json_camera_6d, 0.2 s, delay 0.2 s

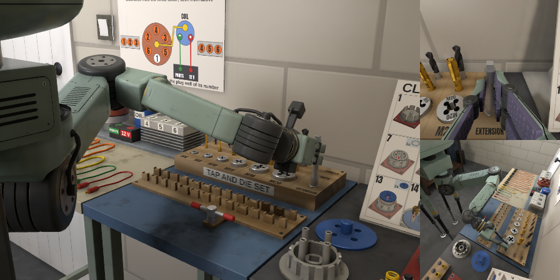R 218 27 915, 57 12 81, 79 19 -58, 11. Base. Camera 416, 1 -95 -30
{"arm": {"position": [0.218, 0.027, 0.915], "rotation": [0.226, -0.974, -0.017, 0.790, 0.193, -0.582], "gripper": 0.011}, "base": [0.000, 0.000, 0.000]}

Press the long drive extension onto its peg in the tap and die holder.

{"arm": {"position": [0.218, 0.028, 0.916], "rotation": [0.227, -0.974, -0.015, 0.790, 0.193, -0.582], "gripper": 0.023}, "base": [0.000, 0.000, 0.000]}
